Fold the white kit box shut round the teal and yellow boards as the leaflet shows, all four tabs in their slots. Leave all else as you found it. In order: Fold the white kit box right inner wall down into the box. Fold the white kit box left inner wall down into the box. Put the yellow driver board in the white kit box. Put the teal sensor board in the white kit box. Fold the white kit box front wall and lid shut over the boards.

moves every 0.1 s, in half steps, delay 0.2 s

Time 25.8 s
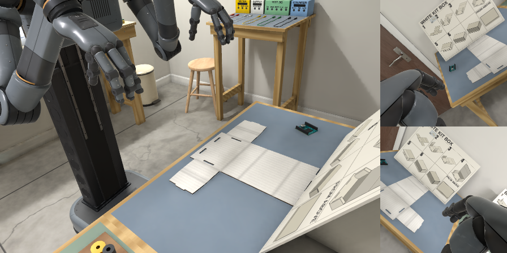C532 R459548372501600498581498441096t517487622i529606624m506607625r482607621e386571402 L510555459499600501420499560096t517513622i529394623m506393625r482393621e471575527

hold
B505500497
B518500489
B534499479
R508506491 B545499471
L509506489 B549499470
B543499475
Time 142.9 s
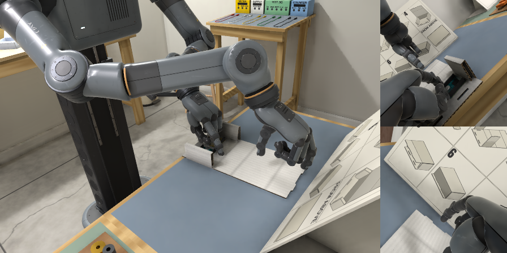C532 R542594362492600504582509443047t517503623i527588622m506544575r487540567e436549385 L503607396513598484441520578000t535423595i530387619m506460564r487463560e504569512

R506514498t500503498i500500501 L492504507
R502504499t500504500i500497499m500500498r500500498 L495504504i500505502
Rt500502497i500499498m500501500r500500499
Rt500501499i500498498m500500499
Rt500504499i500497499m500500498r500500498 Li499506503
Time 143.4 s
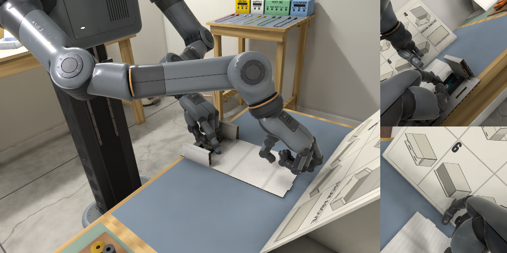C532 R544598362492600504582508443029t517515612i527576612m506544574r487540566e438549387 L502607398513598484441521578000t535423595i530386619m506460564r487463560e503570513

Rt500500498i500500499m500500501r500500501 Li499507503
R499506493500504500500t500500499i500497498m500500501r500500501 L498504501i499508503
R499518480500510500500t500497498i500502499m500500502r500500502 L498508501i499509503
R499524477500512500500t500499499i500501500 L498510501i499509504
R498526489t500500499 L498512501i499509504
R497520500 Li499510504
R494512502 Li499509503
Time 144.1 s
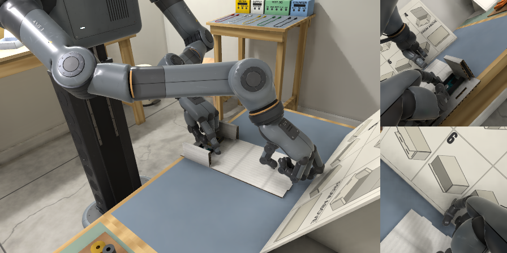C532 R544601358492600504578509438027t517516608i527575609m506544575r487540567e439548387 L502607397513598483441521578000t535423595i530387619m506460564r487463560e503570513

R494504502
R494502505
R492500507 Li499511504
R491500505 Li499512504
R493500504
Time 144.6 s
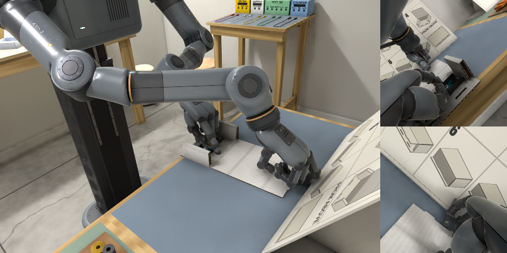C532 R542603359493600504578508438026t517517608i527575609m506544575r487540567e438550387 L501608397513598483441522577000t535423595i530387620m506460564r487463560e503570513

R496502501
Li499513504
hold
Ri500496499 Li499513504
R497500500
R497496500 L498512504i499513504
R498488501i500496499
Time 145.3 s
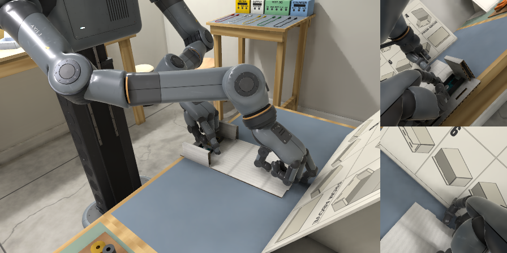C532 R541603360493600504578508438027t517517608i527578609m506544575r487540567e436552387 L502607397513597482441522577000t535423595i530389620m506460564r487463560e503570513

R498480501i500495499
R500472503 Li499513504
R500468503
R495466504
R493464504i500496499
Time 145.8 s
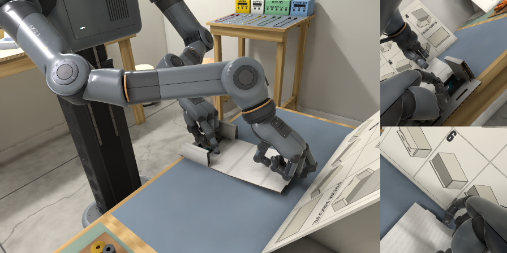C532 R541599360493600504578508438027t517517608i527576609m506544575r487540567e436551386 L501607397514597482441522578000t535423595i530390621m506460564r487463560e503570513

R488462505
R485460508i500500501
R484460512i500503501
R482462513e485500486
R479466516 Li499511503
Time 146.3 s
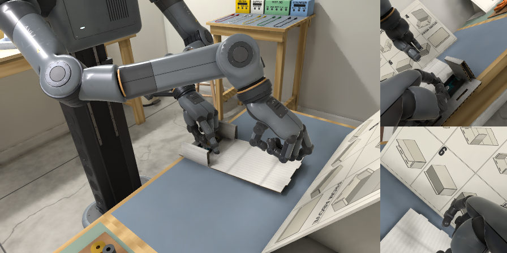C532 R538589362493600504578508438025t517517608i526572608m506544575r487540567e433551384 L501607397514597482441523578000t535423595i529391621m506460564r487463560e503570513

R478470517
R482476513
hold
hold
hold
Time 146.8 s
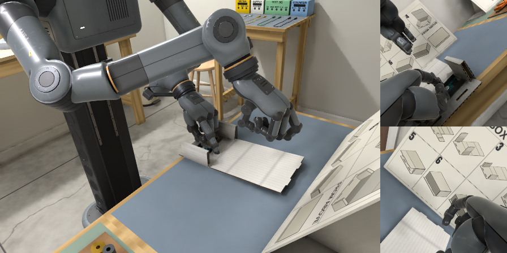C532 R532580366493600504578508438026t517517608i527575609m506544575r487540567e429553381 L501607397514597482441522578000t535423595i529391621m506460564r487463560e503570513

hold
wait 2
Rt500499504i500504505m500500504 Li499510503
Rt500491511i501513513m500503520
Rt500480515i502525514m500524541
Rt500475511i502527508m500555544
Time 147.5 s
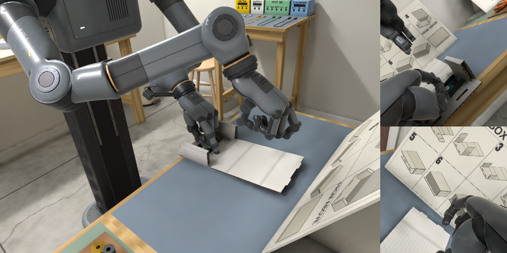C532 R532580366493600504578508438027t517517608i527576610m506544576r487540567e429553381 L501607397514597482441522578000t535423595i529391621m506460564r487463560e503570513

Rt500479504i501516502m500553529
Rm500537509
Rt500495499i500501500m500518500
Rm500509499
R503502500t500502501i500497501m500499500
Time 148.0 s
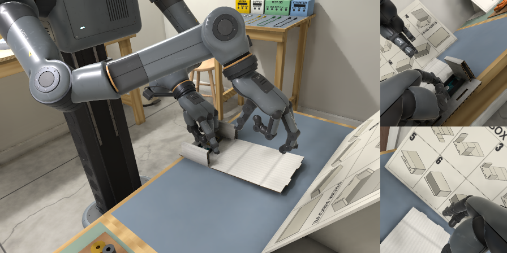C532 R532580366493600504578508438096t517489622i529606624m506598625r487540567e429553381 L501607397514597482441522578000t535423595i529390621m506460564r487463560e503570513

R514506495503500503500i500499501m500499500
R530512489505500506500t500507502i500496501m500497500r500500499
R541524486508500509500t500505501i500497501m500497500r500500501
R538538483509500511500t500507500i500497500m500496499r500500501e546460507 Li499510504
R529552485506500510500t500505500i500498499m500496500r500500501e539462505
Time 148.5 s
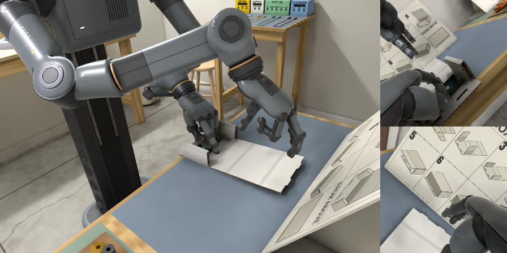C532 R535581365490599506578511438096t517491623i529603625m506603625r487540567e433550382 L501607397514597482441522578000t535423595i530390621m506460564r487463560e503570513

R519558486507500508500i500498499m500495500e535474512
R509556492504500505500i500501498r500500499e519492515 Li499509503
R502544499i500503498 Li499508503
R500526500
Rt500501500i500501499 Li499508502
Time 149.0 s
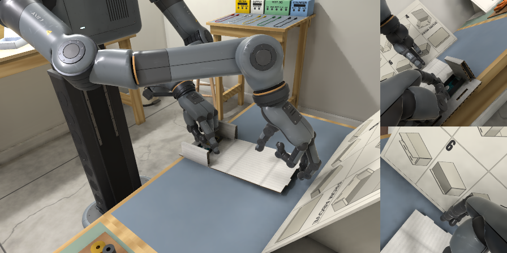C532 R542594362481597513576522439082t517498624i528595627m506596625r487540567e443542386 L501607397514597482441523578000t535423595i530390621m506460564r487463560e503570514

Ri500498500 Li499508502
hold
Li499510503
Rt500499500
hold
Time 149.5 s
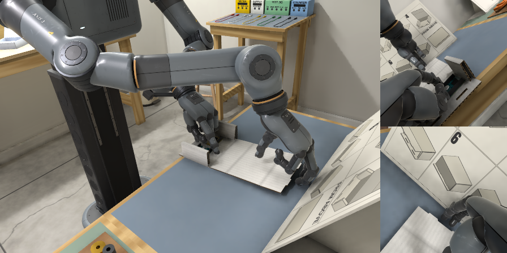C532 R542597362482598512576522439081t517498624i528595625m506596625r487540566e442543386 L501607397514597482441522578000t535423595i530390620m506460564r487463560e503570514

R500502497
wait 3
R506504498503500503500t500505500i500496500m500495500
R509504495504500505500t500508500i499493500m500492500 Li499510503
R512504495504500505500t500511500i499489500m500489500
R510506494504500505500t500504500i500499500m500498500
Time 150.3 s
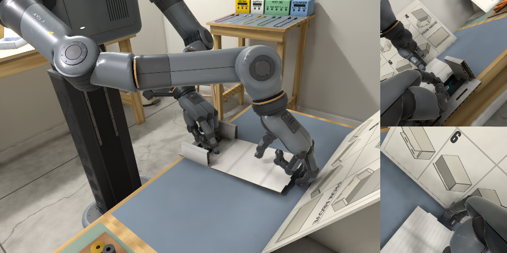C532 R542597362481597513576523439080t517498624i528594625m506595625r487540566e443543387 L501607397514597482441522578000t535423595i530390620m506460564r487463560e503570514

R509506492504500505500t500509500i500496500m500496499r500500498
R508508493504500505500t500515499i500494500m500493499r500500497
R503508497t500517499i500494500m500491499r500500497
R498508501t501515498i499492499m500491499r500500497
R493506504500500503500t501512498i499490499m500491499r500500497
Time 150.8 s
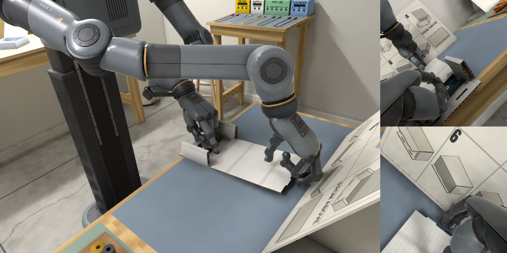C532 R544597361478596516575528440055t517513624i527584625m506584624r487540565e450536391 L501607398514597482441522578000t535423595i530390620m506460564r487463560e503570513

R491504505t499492501i500498500m500500501r500500504
R495498504503500503500
R501490502t499489502
R501486502503500503500
R500482500504500505500t501500500i500499500m500499500
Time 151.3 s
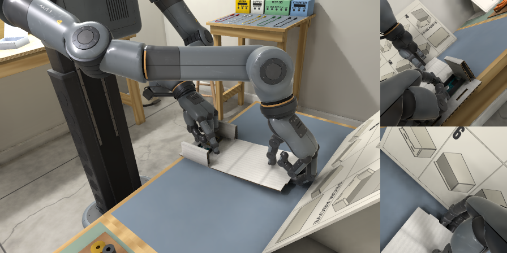C532 R543598362476596517575529440040t517520623i526577625m506577624r487540565e449538390 L501607397514597482441522578000t535423595i530390620m506460564r487463560e503570514

R500478500505500506500t500501500 Li499510504
R500476500505500506500t500502500i500499500m500497500
R498472501504500507500t500505500i500498500m500499500r500500499
R496472501504500507500t500509499i500497500m500497500r500500497
R494472502505500506500t500510498i500496499m500496499 Li499509503
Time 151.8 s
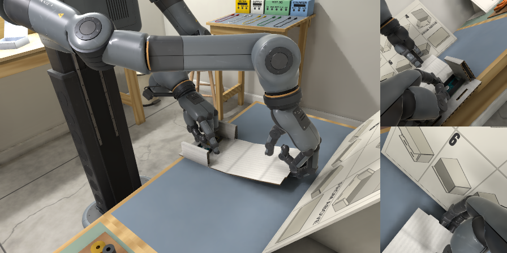C532 R543593362472594520573534441044t517517624i526577625m506578625r487540567e451533391 L501607397514597482441522578000t535423595i530390621m506460564r487463560e503570514

R490472504505500506500t500504499i500498499m500498499r500500497 Li499508503
R488470505504500505500t500495501i500498500m500498500r500500502
R487472506504500505500t500493501 Li499508502
R490482504i500498501 Li499508502
Rm500498500
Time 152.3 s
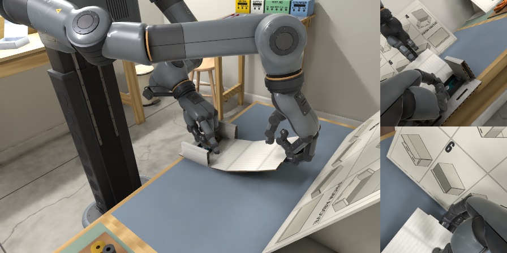C532 R540585364468591524571540443034t517525623i526575624m506575624r487540564e451531389 L501607397514597482441523578000t535423595i530390621m506460564r487463560e503570514

Rm500498500 Li499509503
Ri500498500m500498500
R501500502
R492498509497500497500i500498499m500498499 Li499510503
R482494521495500494500t500502500i500497499
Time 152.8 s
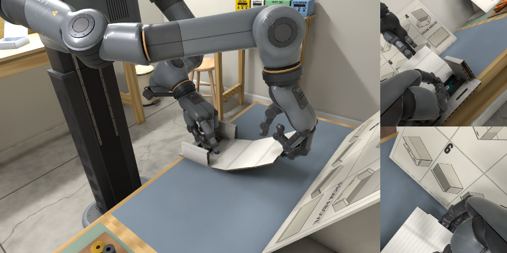C532 R539582364466591525571542443039t517519623i526575625m506575625r487540567e450532388 L501607397513597482441522578000t535423595i530390620m506460564r487463560e503570514

R468488528492500491500i500496499m500498499
R463478530489500488500t500508499i500494499m500495499r500500498
R461476534487500482500t501516497i499490499m500492498r500500497e434554473
R464478534484500479500t502525493i499487497m500488496
R477488523490500485500t502521493i499488497m500489496r500500497 Li499509503
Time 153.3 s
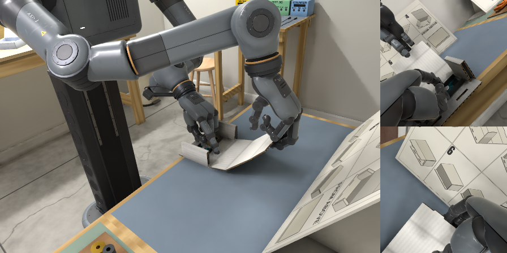C532 R533579369473594519574533441034t517522623i526572624m506573624r487540566e439543382 L501607397513597482441522578000t535423595i529390621m506460564r487463560e503570514

R494496508t502517494i499488497m500489497r500500497
Ri499491498m500492499
Rt500503500i499493499m500495500r500500497
Rt500501501i500495499m500496500
Rt500503500i500494499m500496499r500501497
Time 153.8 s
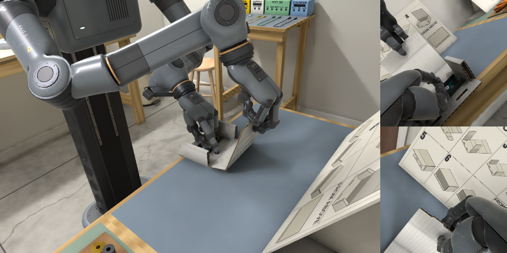C532 R528576374484598511576520438000t519545618i525560622m506560621r487540561e430550379 L501607397513597482441522578000t535423595i530390620m506460564r487463560e503570514

Rt501511496i499491498m500492498
R501502502t502513494i499491497m500492497r500501498
R491490508495498494500t502515494i499489497m500490497r500501498
R478476517490496485500t502515493i499489496
R469470522486496481500t502516493i499488496r500501499
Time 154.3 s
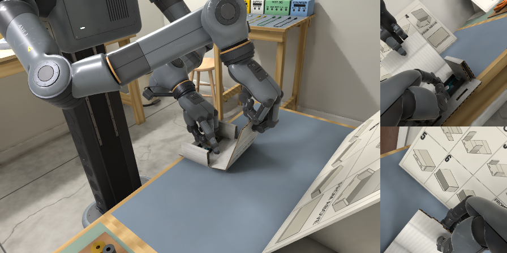C532 R529576374483598512576520439000t518544619i525558623m506559622r487541558e430550379 L501607397514597482441522578000t535423595i530390620m506460564r487463560e503570514

R466474525486500481500t503517492i499487496m500489496
R461478526484500479500
R458484528482500476500t503518491m500489495
R457492530479500476500
R458496531480500477500
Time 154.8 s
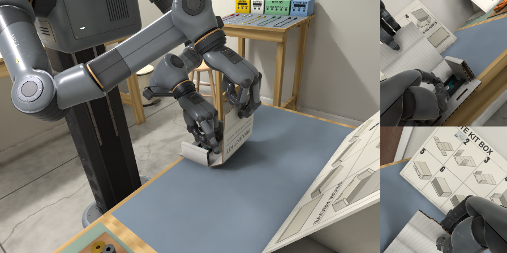C532 R521570380500600499579499439000t518543620i524557624m506557624r486543556e419557378 L501607397513597482441522578000t535423595i530390620m506460564r487463560e503570514

R457500530482500476500
R455504531480500475500e433520503
R469506522486500481500e450510501
R485506508492500488500
hold
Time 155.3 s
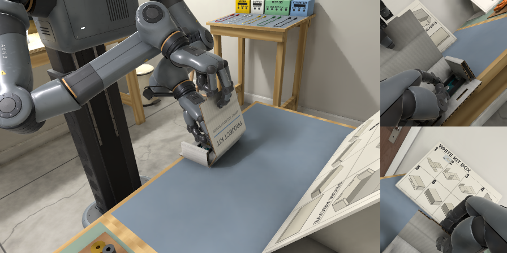C532 R510569388524595480575468442000t518543620i524557624m506557623r486543556e401564379 L501607397513597482441522578000t535423595i530390620m506460564r487463560e503570514

R500504497
hold
hold
R511506488 L512510495
R520508480 L521506487
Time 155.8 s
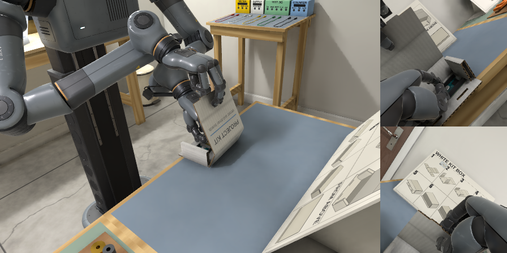C532 R508569390530592476573462444000t518543620i524557624m506557623r486543556e397565379 L501607397513597482441522578000t535423595i530390621m506460564r487463560e503570514

R530508474 L531506481
R537508470 L539510474i500504502
R540508467 L545510469i500503501
R540508467 L546512468i500503501e518488469
R536508471 L544512472i500501501
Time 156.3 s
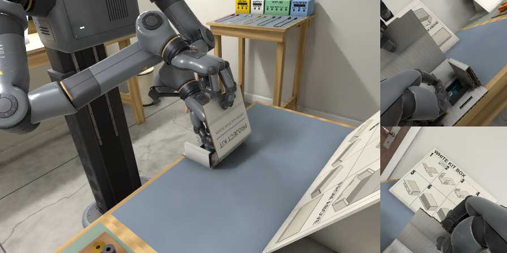C532 R514569385530592476573462444000t518544620i524557625m506556623r486543556e401563378 L507606393513598482442522578000t535423595i529397623m506460564r487463560e505569510

R530508477 L538514477
R519508486 L525514489i500498500
L513514497i501497499
Li501496498
Rt502520491m500491496 Li501496498
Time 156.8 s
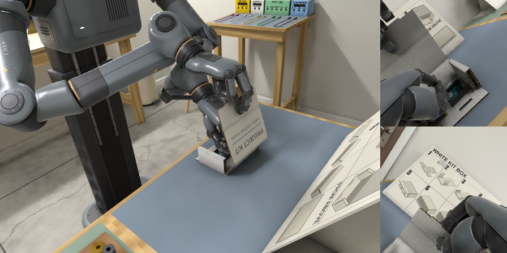C532 R521569379530592476573462444000t519544620i524558625m506556623r486543556e406562378 L514606387513598482442522578000t535423595i529398624m506460564r487463560e508567505

Li501496498
Li501494498
R502504496501502502500 L504508499i501492497
R502504499505512506500 L497500503503500500500
R502500499508520509500e532498509 L489492509502500499500
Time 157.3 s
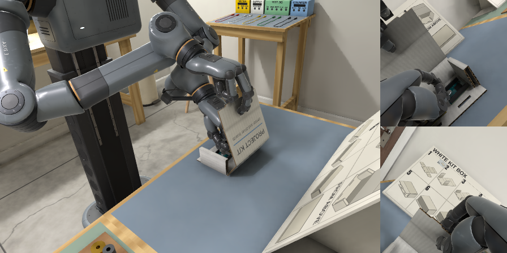C532 R521569379530592476573462444000t518544620i524558625m506557623r486543556e406562378 L514607387513598483441521578000t535423595i529393621m506460564r487463560e508567505

R501500502504514507500 L482478519499502498500
L475470530495508497500i500501501e489508536
L474464549495522497500i500502501e493502568
L481460567497536497500i500503501
L510462579503542500500i500502501
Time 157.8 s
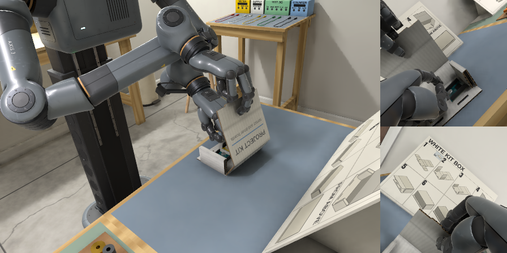C532 R521569379523594476569467436000t518544621i524558625m506557624r486543556e411561379 L510602392514597480446524580000t535423595i530388620m506460564r487463560e507568510

L534468582511544504500
L547468581515542505500
R497506503499500498500 L553464573517536507500e567366564
R482514516489500488500 L564460561522524507500
R467522529480500477500 L576458550528512508500
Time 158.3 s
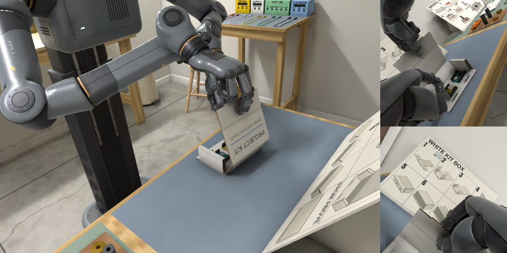C532 R521569379523594476569466436000t518544621i524558625m506557624r486543556e411561379 L515593414505598483479518596000t535423595i530390621m506460564r487463560e518551534

R461532534476500473500 L582456545532506506500
R462540533475500474500e443518510 L578458541531504505500
R467548529475500474500e450512509 L548472522
R473552524475500474500e457512511 L518490505507500502500
R476554521475500474500e468512512
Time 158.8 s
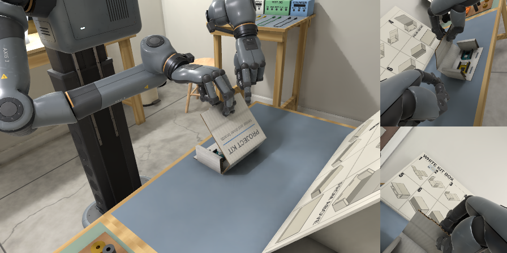C532 R513575387542581458559441445000t518544621i524558625m506557624r486543556e399566381 L534582428500600507488493599000t535423595i530390621m506460564r487463560e529521539

R480550517478500474500t503521489e479508510
R489534509487498485500
L500500500
hold
hold
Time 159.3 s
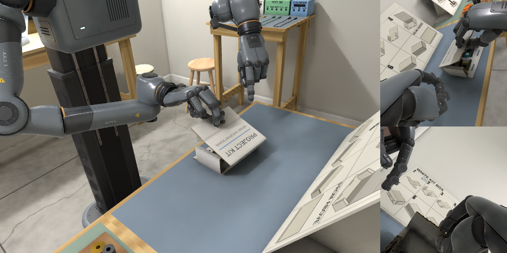C532 R509585391556562445545422458000t518543621i524558625m506557624r486543556e391569383 L534582428499600508488492599000t535423595i530390621m506460564r487463560e530519538

hold
Lt500508509m500501505
Lt496534526i500502501m500498527r500499501
Lt490562531i499505503m500470554r500499504
Lt486575520i499507504m500446553r500499504
Lt486556505i500503502m500437532r500499505
Lt490536495i500501500m500457508r500498504
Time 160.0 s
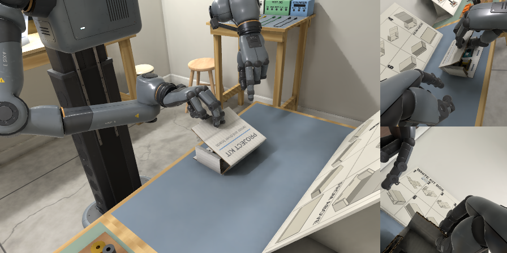C532 R509585391556562445546422458000t518543621i524558625m506557624r486543556e391569383 L534582428499600508488492599010t532451619i529392622m506458593r487462561e530519538

Li500498500m500479500
hold
hold
Rt504522488i499488495
hold
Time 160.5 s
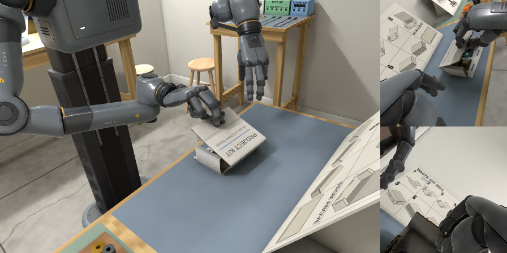C532 R509585391556562445546422458000t518543621i524558625m506557624r486543556e391569383 L534582428499600508488492599096t517512622i529395624m506394625r487460567e530519538

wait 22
Rt504523487i499489496
hold
hold
hold
hold
hold
hold
hold
hold
hold
hold
hold
hold
hold
hold
hold
hold
hold
L509492471504496502500t500494502i500503502m500501500
L517486440508490503500t500492502i499509502m500506500
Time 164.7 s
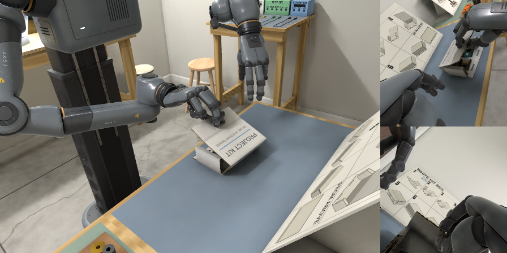C532 R509585391556562445546422458000t518543621i524558625m506557623r486543556e391568383 L534582428499600508488492599096t517513622i529394623m506393625r487460567e529519538

L518482426511488504500t500490501i499510501m500512499
L516482425513488502500t500491500i499509500
L515480426511490501500t500489500i499507499m500511500
R500502500 L516480427510490502500t500489500i499508499m500512500
L515484426510488502500t500488500i499511500m500513500
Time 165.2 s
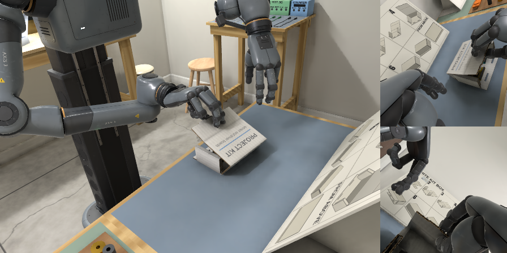C532 R509585391556562445546422458000t518543621i524558625m506557623r486543556e391569383 L538579414495599516481484597081t517502624i528405626m506404624r487460567e534524522

L511488421511484501500t500494500i499511500m500510500
L489502417514474504500t499496500i500505500m500505500
L463516415514466507500t499500500i500499500m500500501
L452522417514462507500t500494500i500502500m500502500r500500499
L451524423512462505500t500499500i500502500m500501500r500500501
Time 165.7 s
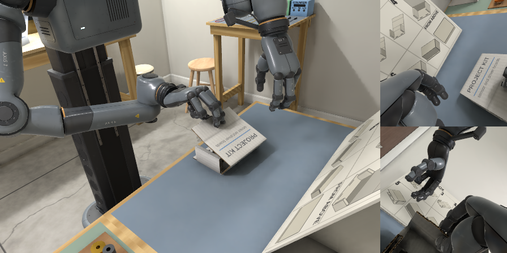C532 R509585391556562445546422458000t518543621i524558625m506557623r486543556e391569383 L540575394489596526467472590054t517489624i527419625m506419624r487460567e534526495

R498506501503504500500 L454532442508468503500t500497500i500502500m500503500r500500499e467504425
R498512501503508500500 L457540460505474503500t500501500i500501500m500501500r500500501
R497516503502510499500 L465542475501480502500m500499500
R498514504502508499500 L473540484500486500500m500499500
L482536495
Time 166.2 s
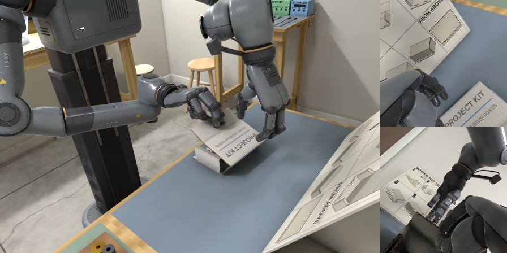C532 R508586391555562444544422456000t518543621i524558625m506558624r486543556e392570385 L527583376475592531444460573050t517486624i527419625m506421625r487460566e526528472

R498510501t504518491i499492497m500491496 L487532503500498500500
R495508504503502503500t501506498i500497500m500497499 L494518505t500499500
R491508508504502505500t500499500i500501500m500501500
R488506511508500506500t500499500i500501500
R486506512509500508500t500501499i500499499m500499499 L500500500
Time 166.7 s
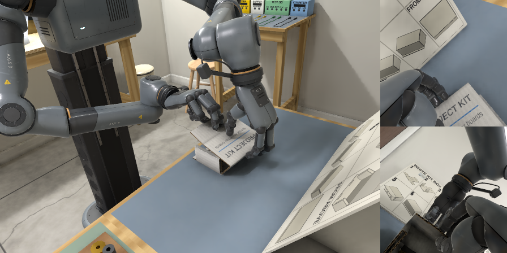C532 R508587392553562442542422454000t518543621i525559625m506559624r486543556e393571387 L522592375473592529439460569051t517487624i527420625m506420625r487460567e523532470

R486506512512500511500t500501499i500498499m500498499
R488506513515500514500t500498499i500501499m500501499
R486506515517500517500t500488501i501507499m500507499r500499504
R485506513519500518500t499490501i500503499m500502499r500499505
R486502512520500520500t499486502i501506499m500506499r500498506
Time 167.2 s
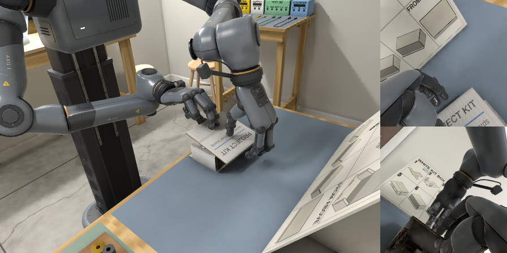C532 R504588395548571448547429448008t518539621i525563625m506564625r486543556e390572389 L522592375473592529439460569050t517486624i527420625m506420625r487460567e523532470

R486498512523500523500t499492501i500504499r500499505e502504506
R485498513525500526500t500489501i501509499m500509499r500499505e507504508
R485494513527500524500t500495501i501505500m500504500e511506512
R483494514527500524500t500491501i501509500m500508500e512508516
R483492514524500524500t500488501i501513500m500511500r500500501e516506515
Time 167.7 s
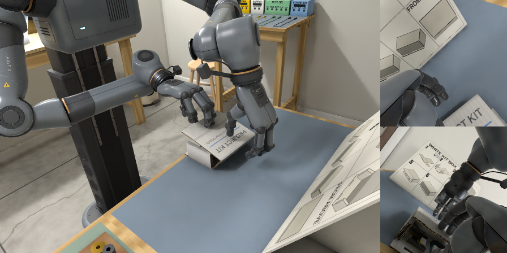C532 R500588399533587463559451436035t517524623i526574624m506576624r487540564e390573391 L522592375473592529439460569050t517486624i527420625m506420625r487460567e523532470

R489494509516500515500t500484500i502519499m500517499r500500501
Rt500482500i502520498m500520498
R500500500t500485500i501514500m500523497
R500500500t500487499m500520497
Rt500492499i500500502m500502501
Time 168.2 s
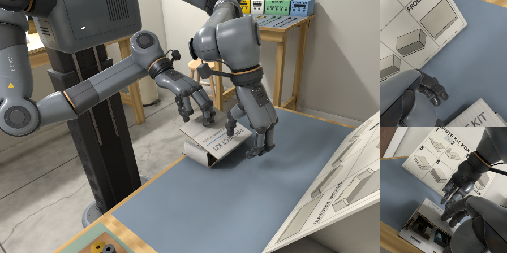C532 R497587402519596479565472430075t517505624i528596623m506597623r487540567e392575394 L522592375473592529439460569050t517486624i527420625m506420625r487460567e523532470

Rm500492503
Rm500489503
R498500501t500499500i500498501
hold
R500500500
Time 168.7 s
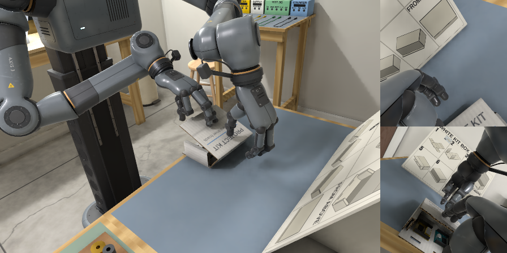C532 R497587402519596479565472429096t517492623i529603624m506605624r487540567e392575394 L522592375473592529439460569050t517486624i527420625m506420625r487460567e523532470

Ri500499500 L500500500
hold
L494496508497498497500
L480488523493494492500
R495490504504498505500i500503499 L475490532491494489500
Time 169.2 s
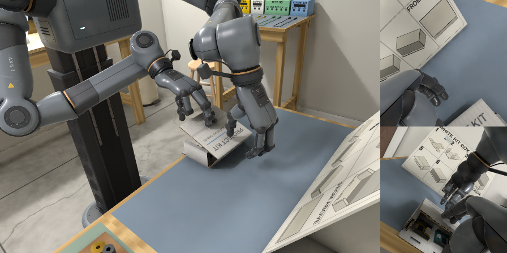C532 R497587402519596479565472429093t516491623i528600626m506603624r487540567e392575394 L522592375473592529439460569050t517486624i527420625m506420625r487460567e523532470

R491470508508494509500i500504499 L480504528491496492500
R482460519513494515500i501505498 L486512515493498495500
R465464533520496520500 L494508505
R458482540523498523500i500502499
R462504539524500527500
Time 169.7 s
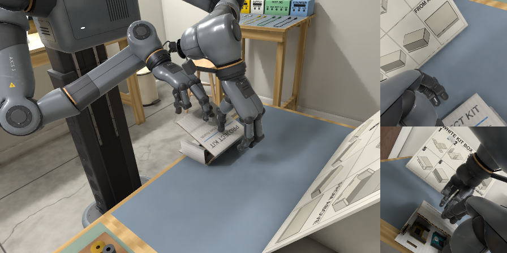C532 R495582404514598485569480430094t516491623i528600625m506603624r487540567e394575395 L518591380478595521434470569050t517486624i527420625m506420625r487460567e526535478

R479518524522500526500
R501522502519500518500e518502511 L500502500
R512518489511500512500e517498498 L503502497
R514510488505500506500 L505500493
R517504486 L512498487
